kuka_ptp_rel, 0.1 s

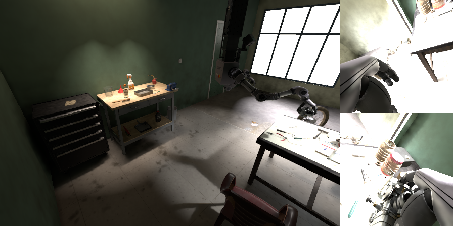R joints 42 36 70 26 -79 4, 617 -580 365, 0 0 -100, 96 -29 0, 96, tips 15 -16 121, 27 116 119, 5 114 122, -16 109 121, -40 102 103. L joints 18 10 124 20 -104 -5, 499 274 347, 0 0 -100, -96 29 0, 70, tips 14 -4 124, 24 -89 125, 5 -89 125, -11 -40 66, -27 -38 59. Torso joints 563. Base. Camera -702 -1854 1037, 1 88 -47, 100 -1 0

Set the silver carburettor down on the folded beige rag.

R: PTP_REL {A1 -0.17, A2 0.02, A3 0.19, A4 0.04, A5 -0.04, A6 0.11}
L: PTP_REL {A1 -0.07, A2 0.15, A3 0.08, A4 0.12, A5 0.00, A6 0.08}
L: GRIP(70.1)
SET_base({forward -4.1, left -0.5, turn_left -0.40})
